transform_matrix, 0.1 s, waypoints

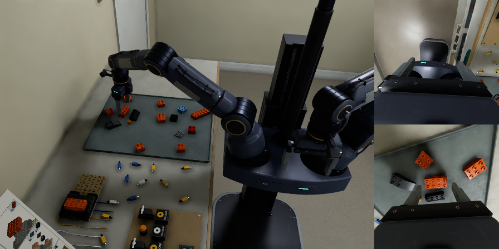R -170 -704 53, 0 0 -100, -99 15 0, 77. L 308 -21 264, 0 0 -100, 0 -100 0, 110. Base. Camera 945 -304 906, -77 -7 -64, -12 99 4
right matrix: -0.150 -0.989 0.002 -0.170 -0.989 0.150 0.000 -0.704 0.000 -0.002 -1.000 0.053; gripper: 0.077
left matrix: 1.000 0.000 -0.001 0.308 0.000 -1.000 0.002 -0.021 -0.001 -0.002 -1.000 0.264; gripper: 0.110
base: 0.000 0.000 0.000

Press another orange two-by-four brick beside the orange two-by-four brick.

right matrix: -0.145 -0.989 -0.005 -0.169 -0.989 0.145 0.003 -0.706 -0.002 0.006 -1.000 0.036
left matrix: 1.000 0.000 0.000 0.308 0.000 -1.000 0.001 -0.021 0.000 -0.001 -1.000 0.264
base: 0.000 0.001 0.000
